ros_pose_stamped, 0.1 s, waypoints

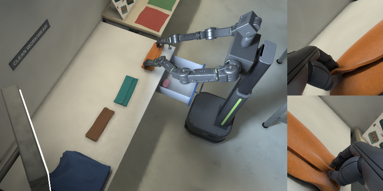R 683 -119 820, 22 0 -98, 98 0 22, 1, tips 13 33 103, 17 47 105, 3 46 104, -10 42 102, -23 44 92. L 695 115 819, 22 0 -98, -98 0 -22, 1, tips 14 -35 102, 18 -49 105, 3 -48 104, -11 -44 103, -24 -45 92. Base. Camera 262 1352 2641, 17 -46 -87, -92 -39 3
right_pose: {position: {x: 0.6828, y: -0.1189, z: 0.8201}, orientation: {x: 0.703, y: 0.703, z: 0.077, w: 0.077}}
right_gripper: {position: 0.0007}
right_thumb: {thumb_x: 0.0131, thumb_y: 0.0333, thumb_z: 0.1033}
right_index: {index_x: 0.0173, index_y: 0.0466, index_z: 0.1055}
right_middle: {middle_x: 0.0033, middle_y: 0.0465, middle_z: 0.1042}
right_ring: {ring_x: -0.0101, ring_y: 0.0422, ring_z: 0.1024}
right_little: {little_x: -0.0227, little_y: 0.0440, little_z: 0.0919}
left_pose: {position: {x: 0.6955, y: 0.1150, z: 0.8192}, orientation: {x: -0.704, y: 0.701, z: -0.078, w: 0.079}}
left_gripper: {position: 0.0009}
left_thumb: {thumb_x: 0.0140, thumb_y: -0.0347, thumb_z: 0.1025}
left_index: {index_x: 0.0185, index_y: -0.0487, index_z: 0.1049}
left_middle: {middle_x: 0.0034, middle_y: -0.0479, middle_z: 0.1042}
left_ring: {ring_x: -0.0107, ring_y: -0.0441, ring_z: 0.1027}
left_little: {little_x: -0.0236, little_y: -0.0449, little_z: 0.0921}
base: {forward: 0.0000, left: 0.0000, turn_left: 0.000}

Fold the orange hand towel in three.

right_pose: {position: {x: 0.6890, y: -0.1178, z: 0.8488}, orientation: {x: 0.703, y: 0.703, z: 0.076, w: 0.076}}
right_gripper: {position: 0.0000}
right_thumb: {thumb_x: 0.0150, thumb_y: 0.0513, thumb_z: 0.0954}
right_index: {index_x: 0.0172, index_y: 0.0336, index_z: 0.1006}
right_middle: {middle_x: 0.0036, middle_y: 0.0424, middle_z: 0.1024}
right_ring: {ring_x: -0.0101, ring_y: 0.0406, ring_z: 0.1024}
right_little: {little_x: -0.0227, little_y: 0.0430, little_z: 0.0919}
left_pose: {position: {x: 0.7052, y: 0.1153, z: 0.8510}, orientation: {x: -0.705, y: 0.702, z: -0.072, w: 0.074}}
left_gripper: {position: 0.0000}
left_thumb: {thumb_x: 0.0145, thumb_y: -0.0488, thumb_z: 0.0963}
left_index: {index_x: 0.0174, index_y: -0.0378, index_z: 0.1008}
left_middle: {middle_x: 0.0036, middle_y: -0.0446, middle_z: 0.1031}
left_ring: {ring_x: -0.0105, ring_y: -0.0440, ring_z: 0.1024}
left_little: {little_x: -0.0236, little_y: -0.0453, little_z: 0.0921}
base: {forward: 0.0001, left: -0.0004, turn_left: 0.000}
